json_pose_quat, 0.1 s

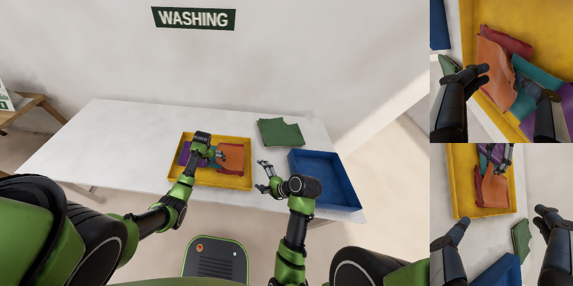R 449 -157 211, 71 44 -55, 61 0 79, 111, tips 0 -64 145, 12 64 147, -12 63 146. L 578 49 81, 14 -63 -77, -16 75 -64, 41, tips 0 30 146, 12 -29 147, -12 -29 147. Base. Head 8 52. Camera 107 10 861, 61 9 -79, 14 -99 0
{"right": {"position": [0.449, -0.157, 0.211], "rotation": [0.160, 0.546, 0.690, 0.448], "gripper": 0.111, "thumb": [0.000, -0.064, 0.145], "index": [0.012, 0.064, 0.147], "middle": [-0.012, 0.063, 0.146]}, "left": {"position": [0.578, 0.049, 0.081], "rotation": [0.039, -0.100, 0.935, -0.339], "gripper": 0.041, "thumb": [0.000, 0.030, 0.146], "index": [0.012, -0.029, 0.147], "middle": [-0.012, -0.029, 0.147]}, "base": [0.000, 0.000, 0.000], "head": [0.140, 0.907]}

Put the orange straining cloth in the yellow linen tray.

{"right": {"gripper": 0.110, "index": [0.012, 0.063, 0.146]}, "left": {"position": [0.576, 0.049, 0.080], "gripper": 0.042}}
